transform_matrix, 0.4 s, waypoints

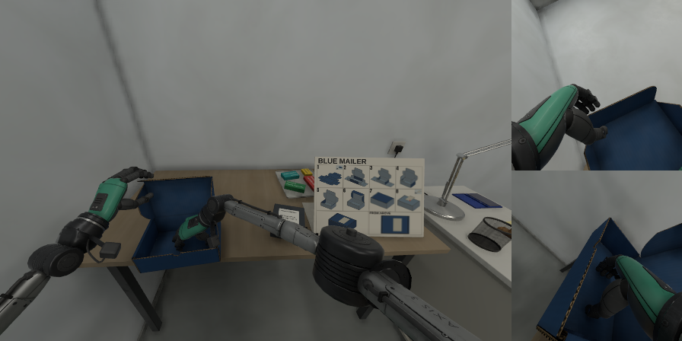R 562 156 767, 17 2 -99, -4 100 1, 72, tips 10 6 124, 21 95 125, 4 91 125, -12 93 122, -28 94 107. L 595 259 999, 86 -34 -39, -40 3 -92, 41, tips 15 -19 124, 21 -76 125, 4 -75 125, -12 -75 122, -27 -77 109. Base. Camera 160 -9 1289, 86 -9 -50, -9 -100 1
right matrix: -0.985 -0.043 0.168 0.562 -0.041 0.999 0.018 0.156 -0.169 0.011 -0.986 0.767; gripper: 0.072; thumb: 0.010 0.006 0.124; index: 0.021 0.095 0.125; middle: 0.004 0.091 0.125; ring: -0.012 0.093 0.122; little: -0.028 0.094 0.107
left matrix: -0.326 -0.401 0.856 0.595 -0.939 0.032 -0.342 0.259 0.110 -0.915 -0.387 0.999; gripper: 0.041; thumb: 0.015 -0.019 0.124; index: 0.021 -0.076 0.125; middle: 0.004 -0.075 0.125; ring: -0.012 -0.075 0.122; little: -0.027 -0.077 0.109
base: 0.000 0.000 0.000

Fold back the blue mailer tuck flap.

right matrix: -0.987 -0.041 0.155 0.563 -0.039 0.999 0.016 0.149 -0.156 0.010 -0.988 0.746; gripper: 0.074; thumb: 0.015 0.003 0.125; index: 0.021 0.091 0.125
left matrix: -0.292 -0.614 0.733 0.584 -0.942 0.051 -0.333 0.265 0.167 -0.788 -0.593 1.027; gripper: 0.050; thumb: 0.015 -0.014 0.124; index: 0.021 -0.079 0.125; middle: 0.004 -0.079 0.125; ring: -0.012 -0.080 0.122; little: -0.027 -0.082 0.109
